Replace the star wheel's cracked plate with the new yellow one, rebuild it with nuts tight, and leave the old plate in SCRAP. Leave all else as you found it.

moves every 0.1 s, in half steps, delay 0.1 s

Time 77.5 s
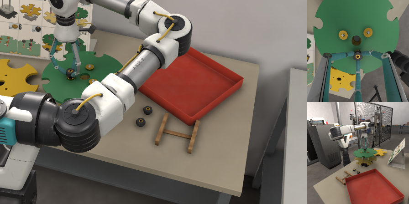C543 R441738532500600500485500401025t500481698i516509699m484510699e522673498

R497498498500340500500
R497498498502340501500e504518500
R495498497502340501500
R495498497502342501500
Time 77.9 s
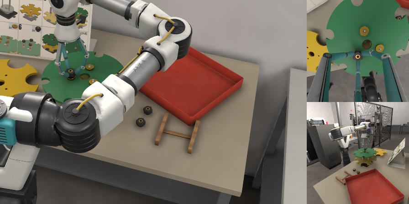C543 R441738532500600500559500419025t500481698i516510699m485510699e522675499

R495498497500342500500
R495498497500340500500
R495498497500340500500e502514501
R495498497500340500500
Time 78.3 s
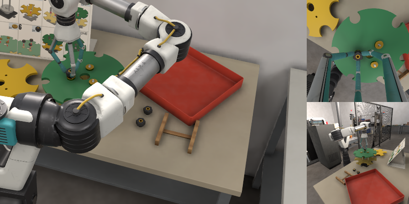C543 R441738533500600500600500494025t500481698i516510699m485510699e522678500

R497498498500340500500
R497498498500340500500
R497498498500342500500
R498498496500342500500
